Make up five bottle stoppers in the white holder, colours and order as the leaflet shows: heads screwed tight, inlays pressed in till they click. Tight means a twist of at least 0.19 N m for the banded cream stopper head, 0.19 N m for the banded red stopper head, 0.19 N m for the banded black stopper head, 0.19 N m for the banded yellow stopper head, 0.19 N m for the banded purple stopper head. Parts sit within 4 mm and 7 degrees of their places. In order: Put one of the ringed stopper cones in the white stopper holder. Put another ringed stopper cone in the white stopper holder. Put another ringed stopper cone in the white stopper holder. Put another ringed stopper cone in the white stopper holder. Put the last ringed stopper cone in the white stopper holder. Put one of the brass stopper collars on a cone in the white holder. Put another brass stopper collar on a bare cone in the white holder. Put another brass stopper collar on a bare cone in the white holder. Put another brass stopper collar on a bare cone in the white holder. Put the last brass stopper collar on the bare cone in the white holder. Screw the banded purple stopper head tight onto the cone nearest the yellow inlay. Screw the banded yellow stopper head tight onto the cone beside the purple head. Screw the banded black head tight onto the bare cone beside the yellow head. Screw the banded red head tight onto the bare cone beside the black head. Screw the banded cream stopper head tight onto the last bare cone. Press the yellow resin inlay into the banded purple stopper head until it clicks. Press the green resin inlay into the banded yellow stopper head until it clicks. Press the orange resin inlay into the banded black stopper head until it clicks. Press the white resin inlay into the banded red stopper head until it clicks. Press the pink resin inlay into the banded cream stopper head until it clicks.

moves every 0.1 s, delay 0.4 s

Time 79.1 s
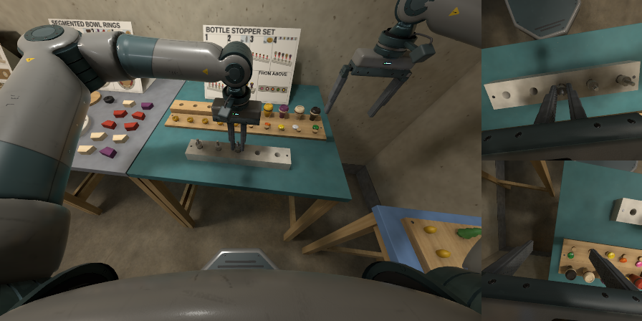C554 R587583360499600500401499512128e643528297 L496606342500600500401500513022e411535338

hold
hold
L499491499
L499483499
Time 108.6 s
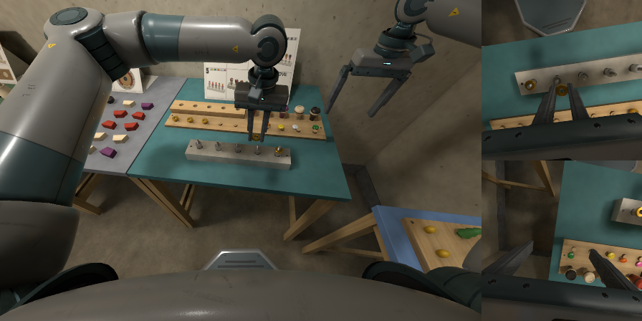C554 R586583360499600500401499512128e643528297 L512596342499600500401499513026e427529340

hold
L499503499
L499507500
L499510499
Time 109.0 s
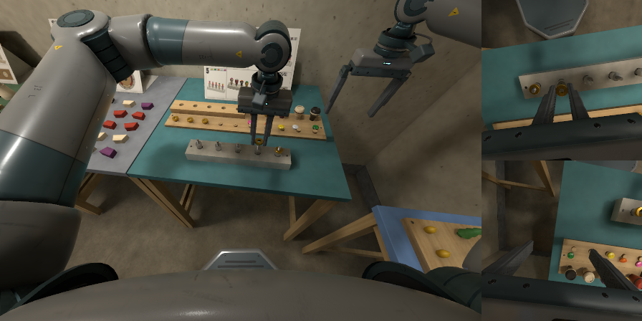C554 R586583360499600500401499512128e643528297 L513597340500600500401500513026e428530340

L499512499
L499514499
L499515499
L499513499
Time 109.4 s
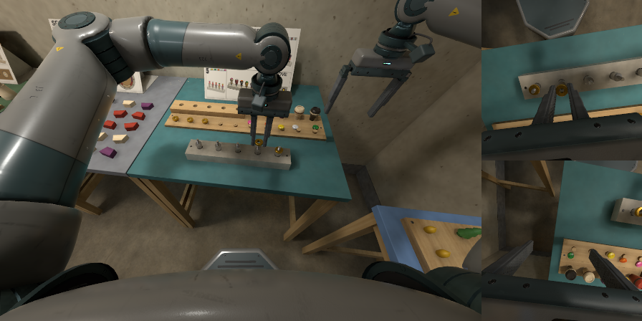C554 R586583360499600500401499512128e643528297 L513598340500600500401500513026e428531340

L499510499
L499506499
L499503499500500500516
hold
